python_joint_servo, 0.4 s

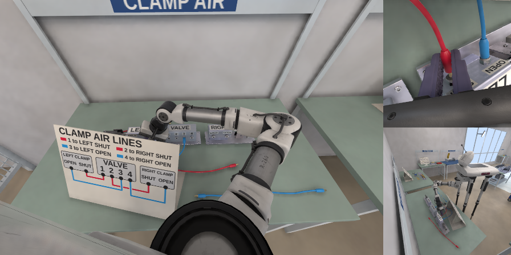R joints 29 88 -99 118 96 -53 67, 568 328 60, -17 50 -85, -27 80 53, 12. Torso joints 686. Base. Head 16 49. Camera 245 21 625, 63 18 -76, 27 -96 0
arm.servo_j([0.498, 1.529, -1.729, 2.064, 1.668, -0.925, 1.173])
arm.gripper.move(0.012)
torso.move(0.686)
base.move(0.000, 0.000, 0.000)
head.move(0.278, 0.856)

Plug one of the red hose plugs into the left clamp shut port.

arm.servo_j([0.476, 1.523, -1.715, 2.003, 1.696, -0.941, 1.132])
arm.gripper.move(0.000)
torso.move(0.684)
